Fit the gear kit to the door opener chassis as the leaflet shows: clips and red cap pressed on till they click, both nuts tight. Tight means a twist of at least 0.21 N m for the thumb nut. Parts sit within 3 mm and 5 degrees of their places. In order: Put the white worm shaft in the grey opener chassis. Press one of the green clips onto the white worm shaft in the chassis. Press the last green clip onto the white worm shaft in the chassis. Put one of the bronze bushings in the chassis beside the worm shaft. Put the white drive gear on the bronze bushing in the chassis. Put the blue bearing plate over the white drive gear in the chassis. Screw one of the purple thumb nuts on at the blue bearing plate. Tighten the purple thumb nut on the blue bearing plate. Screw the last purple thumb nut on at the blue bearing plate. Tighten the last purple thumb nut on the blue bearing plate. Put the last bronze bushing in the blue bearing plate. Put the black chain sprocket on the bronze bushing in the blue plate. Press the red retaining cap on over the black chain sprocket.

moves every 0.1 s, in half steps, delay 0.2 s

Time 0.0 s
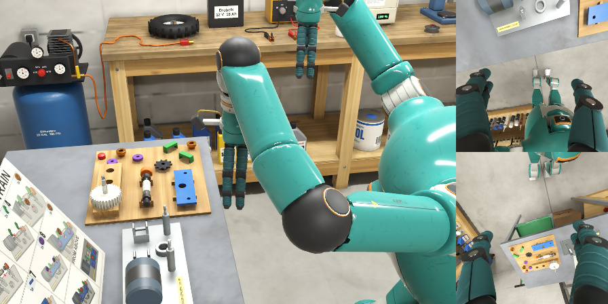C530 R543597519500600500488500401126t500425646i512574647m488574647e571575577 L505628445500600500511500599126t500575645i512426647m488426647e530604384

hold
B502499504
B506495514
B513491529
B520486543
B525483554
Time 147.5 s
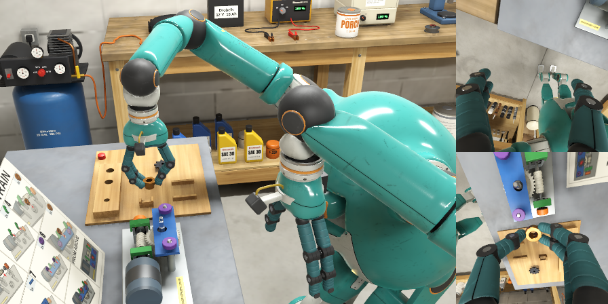C530 R459646470499600500400499491019t500482646i512518646m488518647e476587545 L526628393500600500458500591126t500575645i512426647m488426647e585599359

R522518449500488500500
R513526473
R507520489498498501500
hold
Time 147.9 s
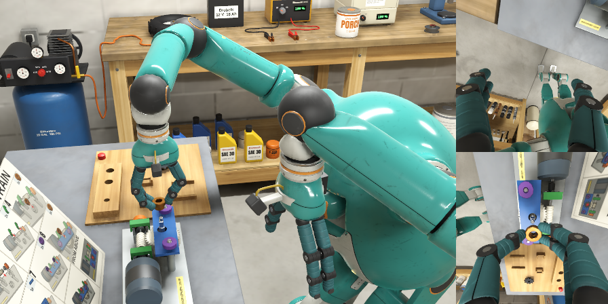C530 R465649456500600501403500478019t500482646i512518646m488518647e476588530 L526628393500600500458500591126t500575645i512426647m488426647e584600359

hold
hold
R499502498
R499506498
R499508498
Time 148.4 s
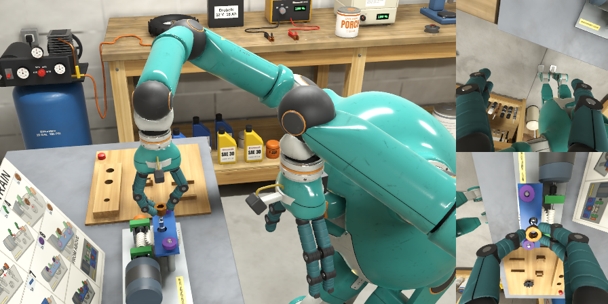C530 R466651455499600500403499477019t500482646i512518646m488518647e476589529 L526628393500600500458500591126t500575645i512426647m488426647e585600359

R500510500
R500512500
R500512500
R499510498
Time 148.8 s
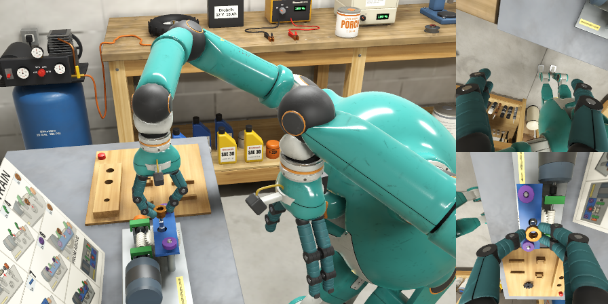C530 R465653455499600500403500477019t500482646i512518646m488518647e475590529 L526628393500600500458500591126t500575645i512426647m488426647e585600359

R500510500
R500512500
R500512500
R500512500
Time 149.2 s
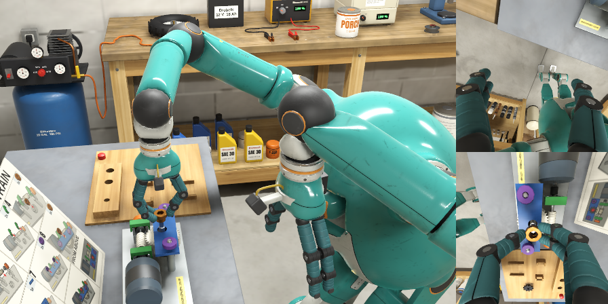C530 R465655455499600500403499477019t500482646i512518646m488518647e474591528 L526628393500600500458500591126t500575645i512426647m488426647e585600359

R500512500
R500512500
R500510500
R500510500
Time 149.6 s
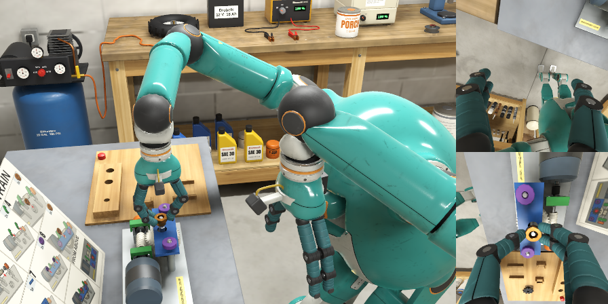C530 R465658455499600500403499477019t500482646i512518646m488518647e474591528 L526628393500600500458500591126t500575645i512426647m488426647e585600359

R500510500
R500512500
R500512500
R500510500
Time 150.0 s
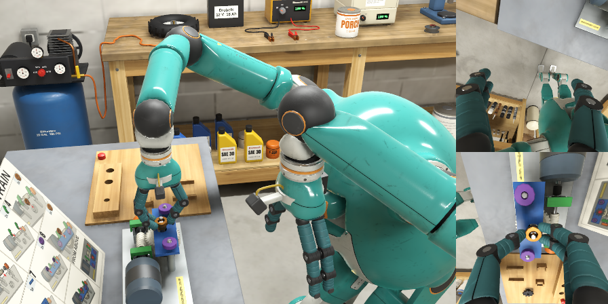C530 R465660455499600500403499477019t500482646i512518646m488518647e473592528 L526628393500600500458500591126t500575645i512426647m488426647e585600359

R500508500
hold
hold
Ri500494498m500492497
